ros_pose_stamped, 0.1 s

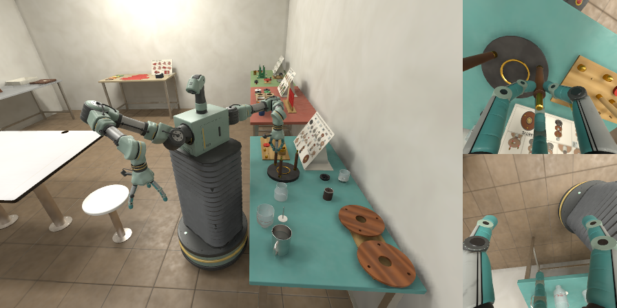R 172 -471 219, 0 0 -100, 0 100 0, 142, tips 0 -82 147, 71 41 147, -71 41 147. L 306 358 144, 0 0 -100, -100 -5 0, 15, tips 0 15 147, 14 -8 146, -14 -8 146. Base. Camera 981 -751 867, -61 62 -50, 73 68 -4
right_pose: {position: {x: 0.1723, y: -0.4708, z: 0.2191}, orientation: {x: 0.000, y: -1.000, z: 0.001, w: 0.001}}
right_gripper: {position: 0.1421}
right_thumb: {thumb_x: 0.0000, thumb_y: -0.0818, thumb_z: 0.1467}
right_index: {index_x: 0.0707, index_y: 0.0408, index_z: 0.1467}
right_middle: {middle_x: -0.0707, middle_y: 0.0408, middle_z: 0.1467}
left_pose: {position: {x: 0.3056, y: 0.3579, z: 0.1441}, orientation: {x: -0.725, y: 0.689, z: 0.001, w: 0.001}}
left_gripper: {position: 0.0151}
left_thumb: {thumb_x: 0.0000, thumb_y: 0.0147, thumb_z: 0.1469}
left_index: {index_x: 0.0137, index_y: -0.0080, index_z: 0.1464}
left_middle: {middle_x: -0.0140, middle_y: -0.0081, middle_z: 0.1463}
base: {forward: 0.0000, left: 0.0000, turn_left: 0.000}

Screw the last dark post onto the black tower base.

right_pose: {position: {x: 0.1724, y: -0.4707, z: 0.2191}, orientation: {x: 0.000, y: -1.000, z: 0.001, w: 0.001}}
left_pose: {position: {x: 0.3065, y: 0.3578, z: 0.1431}, orientation: {x: -0.739, y: 0.673, z: 0.001, w: 0.001}}
left_gripper: {position: 0.0186}
left_thumb: {thumb_x: 0.0000, thumb_y: 0.0177, thumb_z: 0.1469}
left_index: {index_x: 0.0157, index_y: -0.0090, index_z: 0.1464}
left_middle: {middle_x: -0.0160, middle_y: -0.0091, middle_z: 0.1463}
